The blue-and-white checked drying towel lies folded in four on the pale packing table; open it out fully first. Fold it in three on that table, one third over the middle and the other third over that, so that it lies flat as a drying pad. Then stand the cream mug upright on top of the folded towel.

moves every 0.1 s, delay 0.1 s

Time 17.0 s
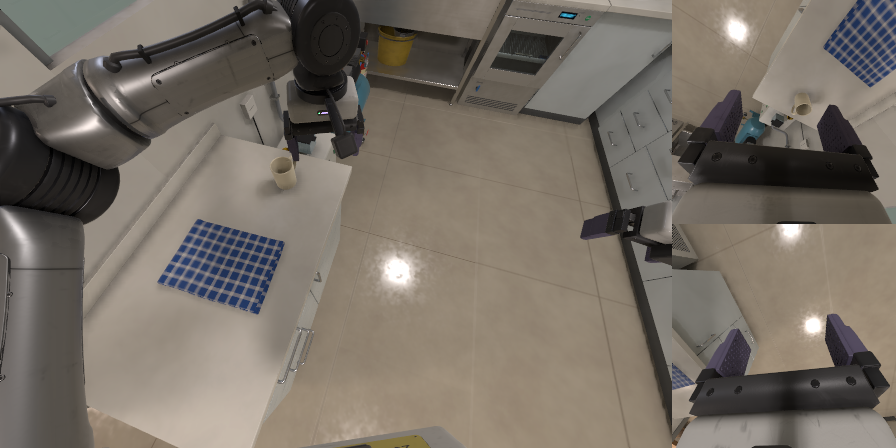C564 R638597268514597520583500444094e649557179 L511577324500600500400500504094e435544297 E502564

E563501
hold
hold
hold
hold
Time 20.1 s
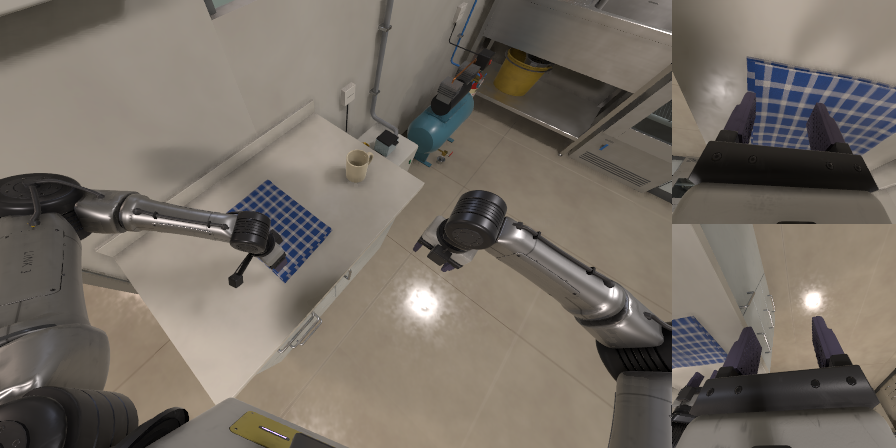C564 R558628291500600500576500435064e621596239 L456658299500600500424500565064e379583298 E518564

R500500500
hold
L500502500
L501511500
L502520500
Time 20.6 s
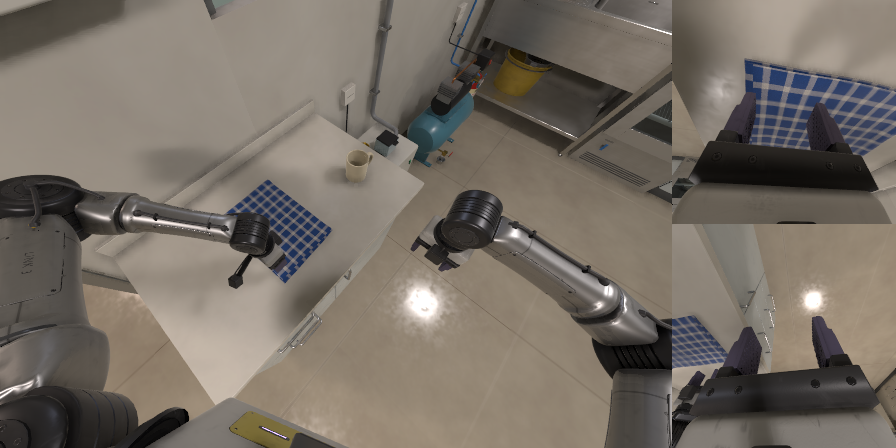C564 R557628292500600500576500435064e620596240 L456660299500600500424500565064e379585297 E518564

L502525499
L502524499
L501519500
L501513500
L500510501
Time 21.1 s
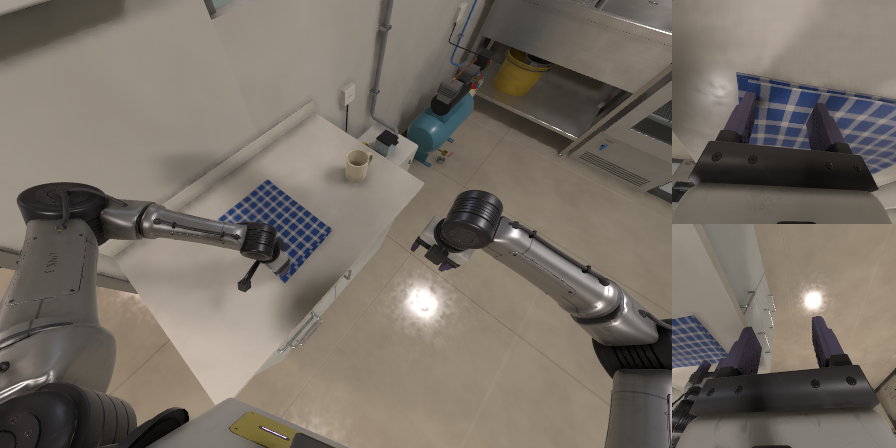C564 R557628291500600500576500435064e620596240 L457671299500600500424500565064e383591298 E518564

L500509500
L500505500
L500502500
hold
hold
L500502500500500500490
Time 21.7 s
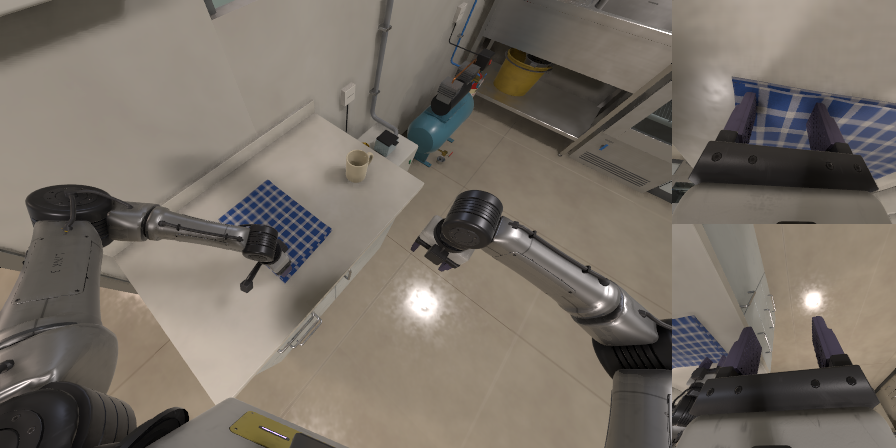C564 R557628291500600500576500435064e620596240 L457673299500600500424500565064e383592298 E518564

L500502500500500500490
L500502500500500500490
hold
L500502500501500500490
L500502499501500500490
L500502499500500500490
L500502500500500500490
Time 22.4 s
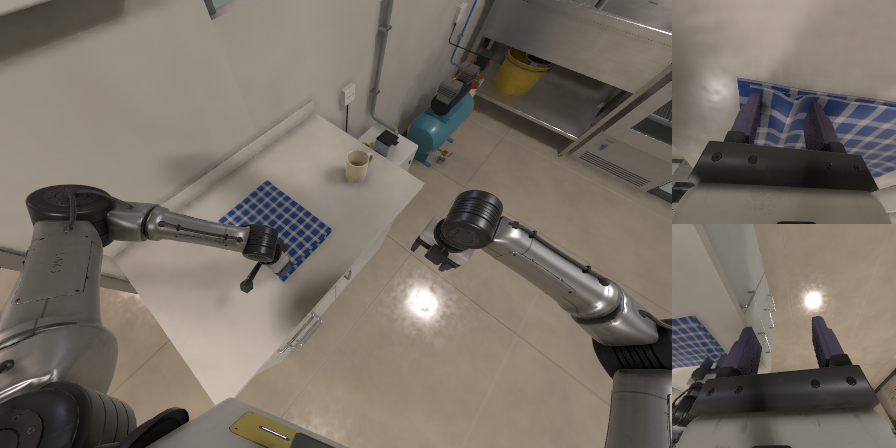C564 R557628291500600500576500435064e620596240 L457673299500600500424500565049e383592298 E518564

L499502500500500500490
L499502500500500500490
L500502500500500500490
L500502500500500500490
L500502499500500500490
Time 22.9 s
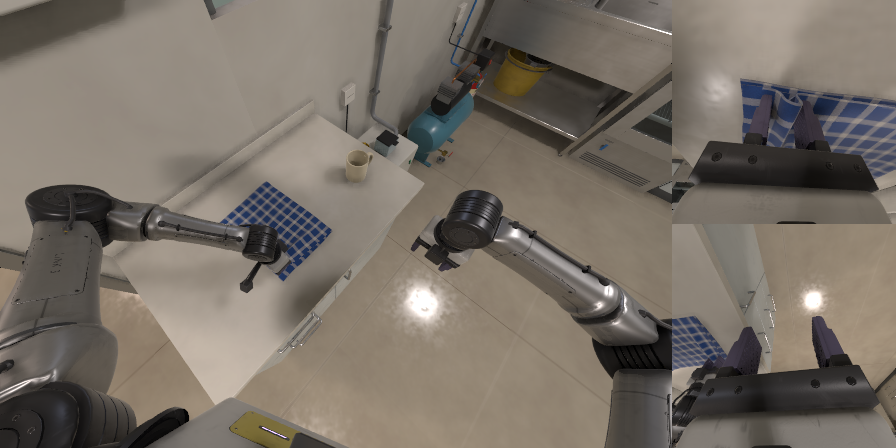C564 R557628292500600500576500435064e620596240 L457673299500600500424500565025e383592298 E518564

hold
L500502500500500500497
hold
hold
L500498499
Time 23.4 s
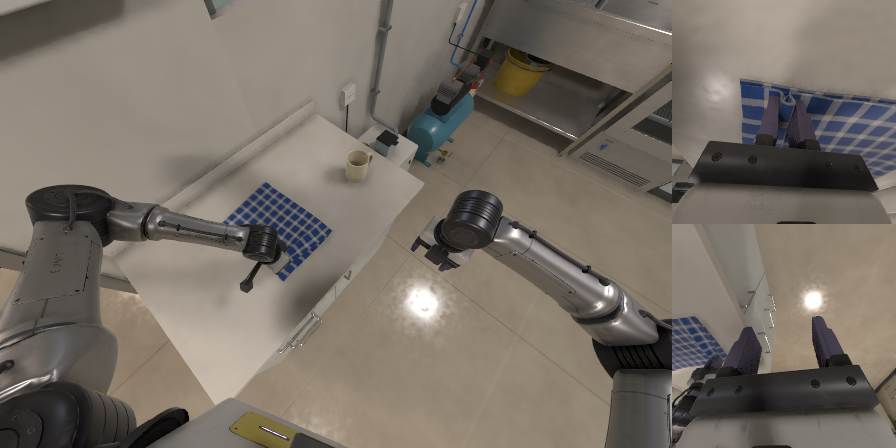C564 R557628291500600500576500435064e620596240 L457673299500600500424500565016e383592298 E518564

L500494499
L500492500e500493502
L500491501
L500494501
hold
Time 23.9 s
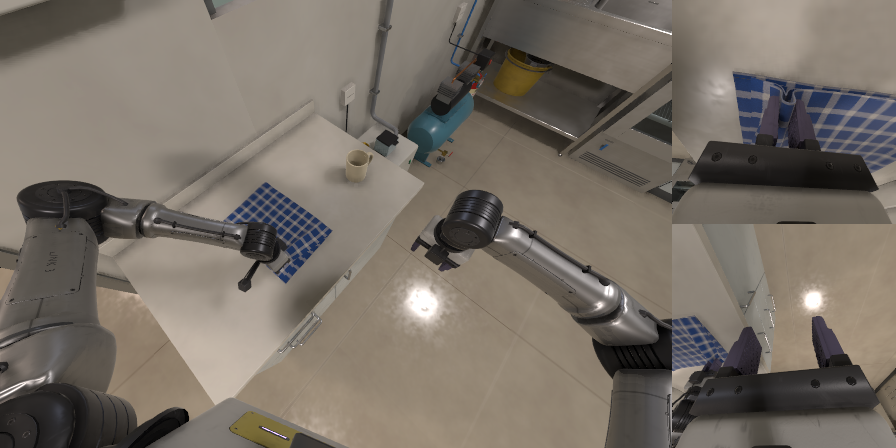C564 R557628292500600500576500435064e620596240 L457670299500600500424500565015e383589299 E518564

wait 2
L500500500500500500492
L500500499500500500492
L500500499500500500492
hold
L500500500500500500493
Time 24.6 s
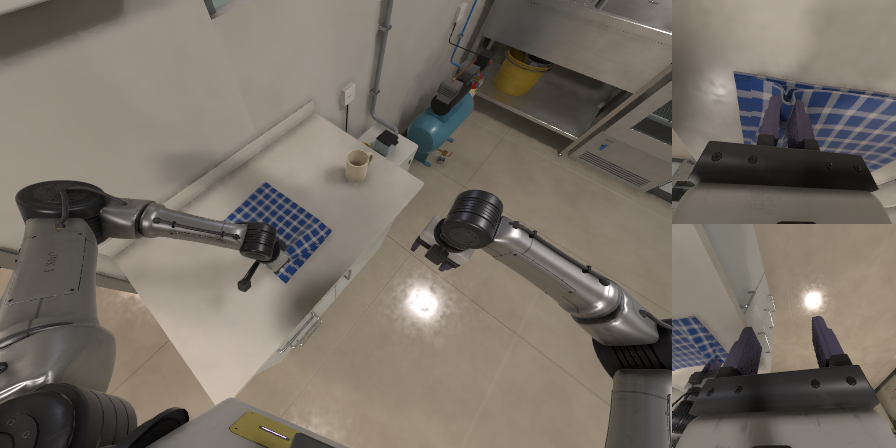C564 R557628291500600500576500435064e620596240 L457670299500600500424500565013e382589299 E518564

L500500500500500500493
R498500500 L500498501500500500494
R487503498 L500489502500502500500
R473506496e487504514 L500478505500503500500
R460508494e483497522 L499471509500506501500
R455509493e478499525 L500468513500509501500
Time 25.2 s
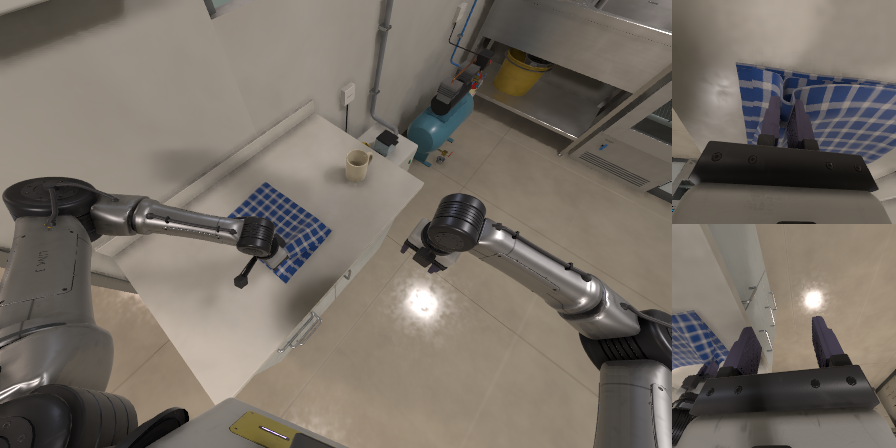C564 R549630290500600500576500435064e617597243 L457663300500600500426500568013e381587299 E518564

R455509492e473507524 L500471518500513500500
R456509492e471511522 L498476521500516500500
R457508492 L498479523500517500500
R457508493 L499479524500517500500
R456509493e468498523 L499480525500518500500
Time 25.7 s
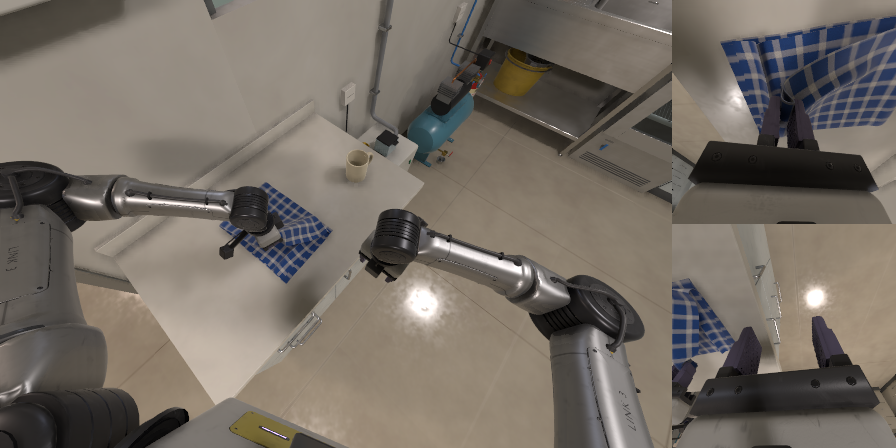C564 R523635286500600500576500435064e599602259 L456648312500600500451500587013e380576299 E518564

R455509493e467495523 L498482526500518500500
R454509493e462503520 L499485529500517500500
R451510491 L500488530500517500500
R450510492 L501490530501518500500
R450512495 L501492529501518500500
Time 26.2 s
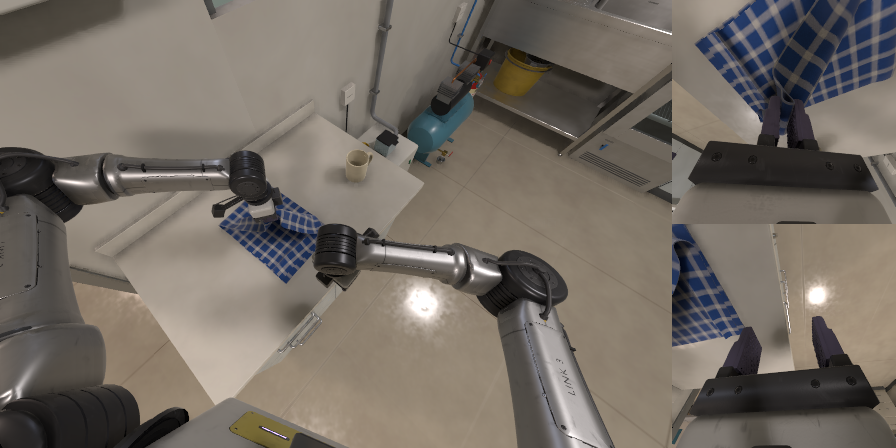C564 R499640282500600500576500435064e582602268 L456640326500600500479500598013e381572301 E518564

R452514502 L501493526500515500500
R455517509 L501494523500511500500
R457520517 L501496520501509500500
R459522522e458503502 L501498517501508500500
R460523524e458500501 L501498515500507500500
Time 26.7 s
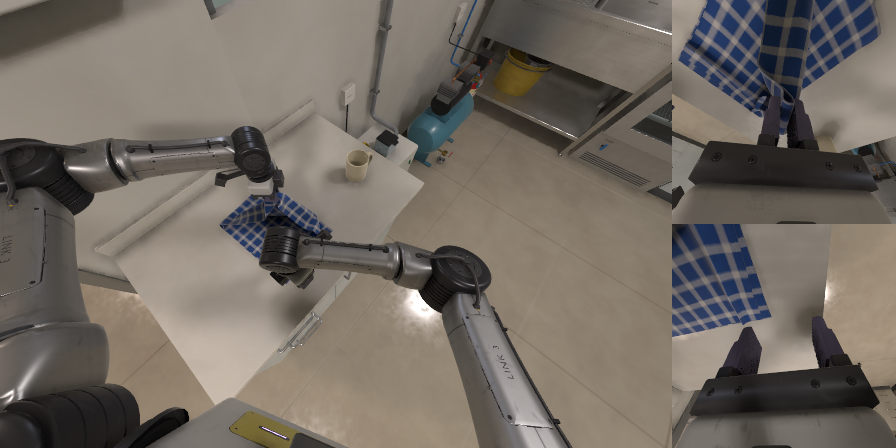C564 R472651288501600500576499435064e552608272 L457637340500600500504500600013e386571304 E518564

R463522524e458502498 L501498514500506500500
R469518520e464507494 L501499512500505500500
R477513514 L501500508500504500500
R489507508 L501500504
L500500501501501500500
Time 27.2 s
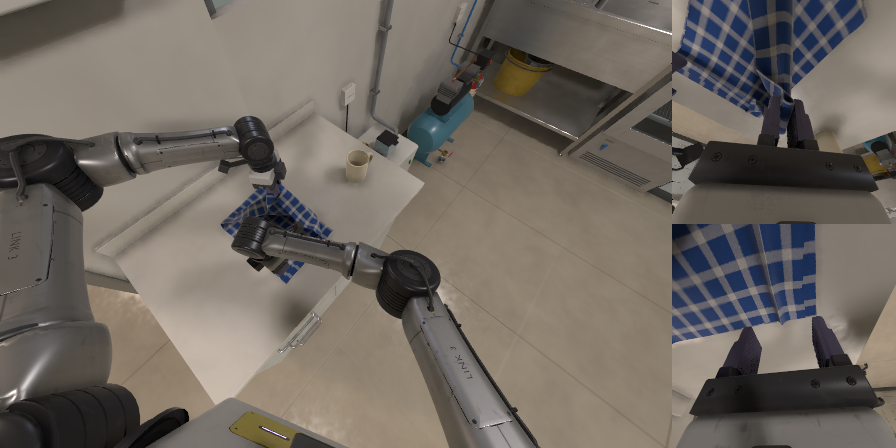C564 R457659297501600500576499435064e534609271 L457637346500600500513500599013e389571306 E518564

hold
L500500500500500500500
hold
R500503501
R500512502
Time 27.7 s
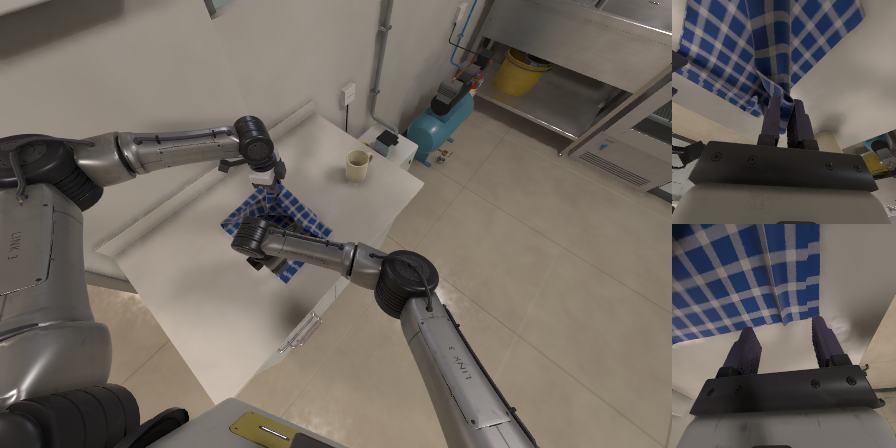C564 R457660297500600500576500435064e534609271 L457637346500600500513500599013e389571306 E518564

R499521503
R499524504
R500522504
R501517502
R500513501
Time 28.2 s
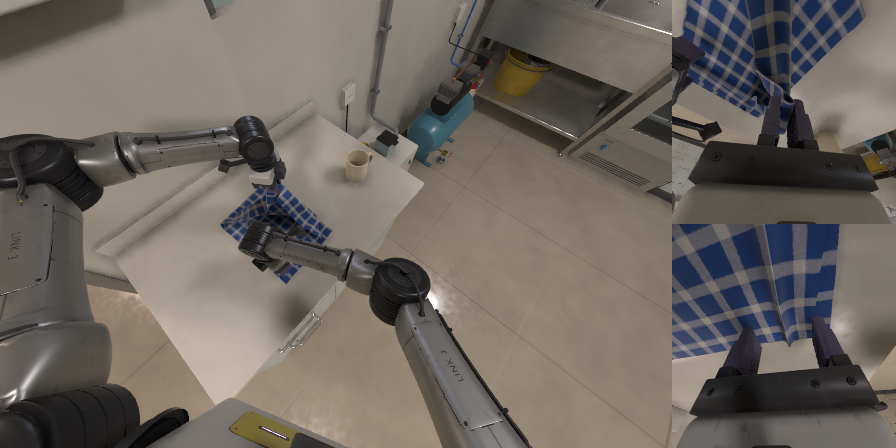C564 R457671299500600500576500435064e532614268 L457637346500600500513500599013e389571306 E518564

R500510500
R500508500
R501505501
R501504500500500500460
R501504500500500500490
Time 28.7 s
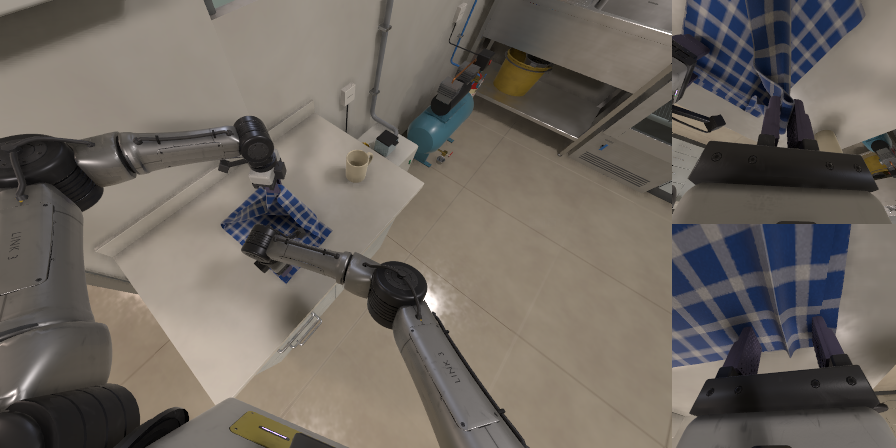C564 R457674299500600500576500435064e531615267 L457637346500600500513500599013e389571306 E518564

R501504500500500500490
R501504500500500500490
R501504499500500500490
R501504499500500499490
R501504499500500499490
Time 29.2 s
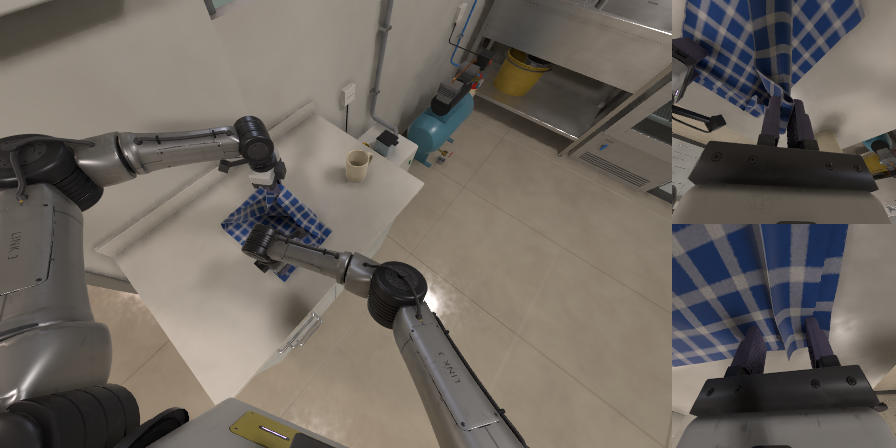C564 R457673299500600500576500435044e531615267 L457637346500600500513500599013e389571306 E518564

R501504500500500500490
R501504499500500500490
R501504499500500500490
R501504499500500499490
R502504499500500499490
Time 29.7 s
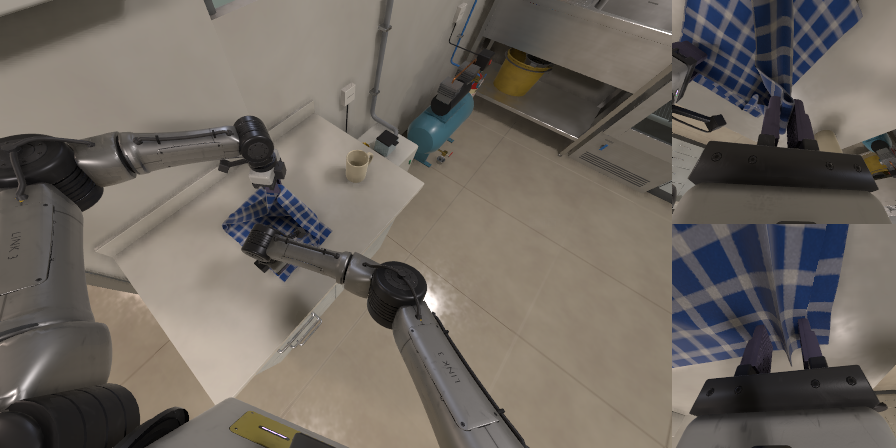C564 R457673299500600500576500435035e531615267 L457637346500600500513500599013e389571306 E518564

R501504499500500500490 L500500499
R501504499500500500490
R502504499500500499490
R502504499500500499490
hold
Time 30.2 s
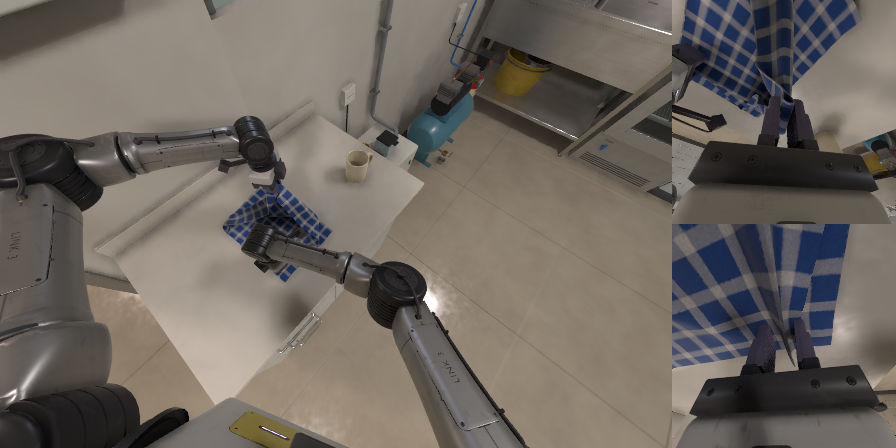C564 R456673299500600500576500435026e531615267 L457637346500600500513500599013e389571305 E518564

hold
hold
R502501499
R502497499
R501493499
R500490500
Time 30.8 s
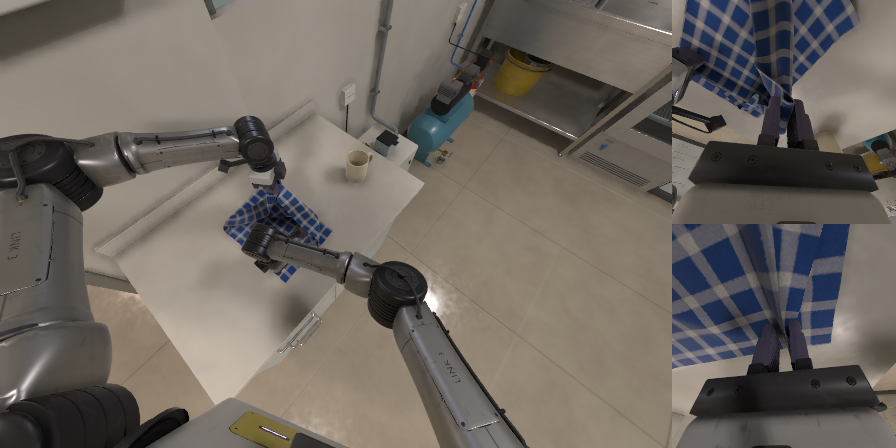C564 R457672299500600500576500435016e532615267 L457637346500600500513500599013e389571306 E518564

R500492501
hold
hold
R500500500
R500500500500500500484
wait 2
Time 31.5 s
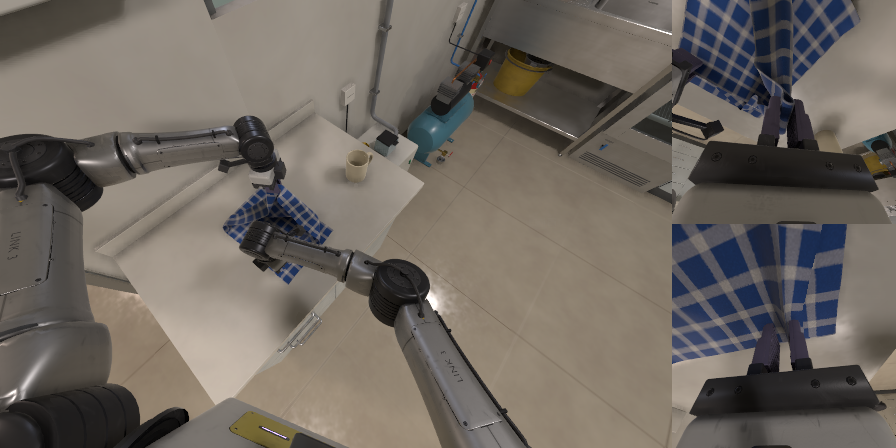C564 R457670299500600500576500435016e532614268 L457637346500600500513500599013e389571306 E518564

hold
hold
hold
R500499500 L500499501
R503488502500497500500 L499495504
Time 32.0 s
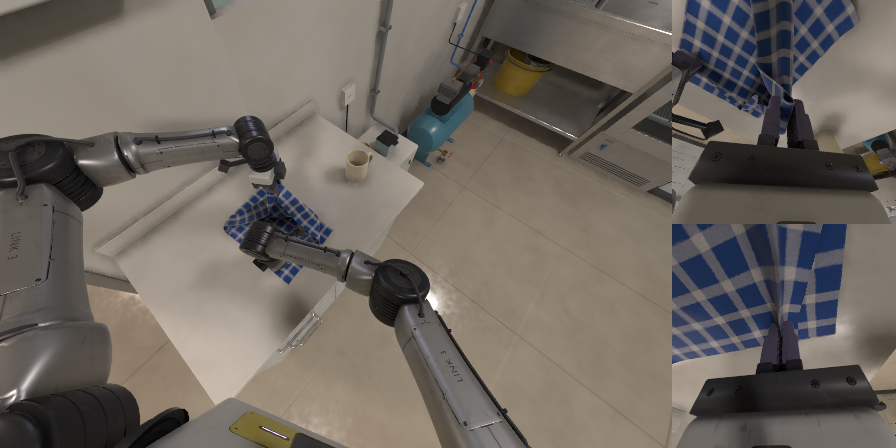C564 R457670299500600500576500435003e532614268 L457637346500600500513500599013e389571306 E518564

R507474504500493500500 L499490509
R511462506500490500500 L499485514
R514455507500487500500 L499482517
R518456507500486499500e520474514 L498481517502501501500
R522460507501485497500 L500482516503502501500
